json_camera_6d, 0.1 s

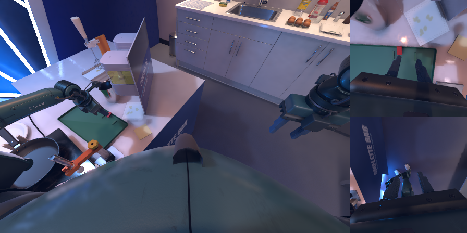R 326 45 386, 0 59 81, 94 27 -20, 48. L -373 -29 672, 11 33 94, 74 60 -30, 39. Base. Head 4 54. Camera 632, 0 -59 -81
{"right": {"position": [0.326, 0.045, 0.386], "rotation": [0.338, -0.760, 0.556, 0.941, 0.271, -0.202], "gripper": 0.048}, "left": {"position": [-0.373, -0.029, 0.672], "rotation": [0.660, -0.729, 0.182, 0.744, 0.599, -0.297], "gripper": 0.039}, "base": [0.000, 0.000, 0.000], "head": [0.069, 0.942]}

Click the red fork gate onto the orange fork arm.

{"right": {"position": [0.326, 0.045, 0.386], "rotation": [0.338, -0.760, 0.556, 0.941, 0.270, -0.202], "gripper": 0.048}, "left": {"position": [-0.391, -0.036, 0.697], "rotation": [0.588, -0.779, 0.217, 0.797, 0.513, -0.318], "gripper": 0.039}, "base": [0.000, 0.000, 0.000], "head": [0.069, 0.942]}
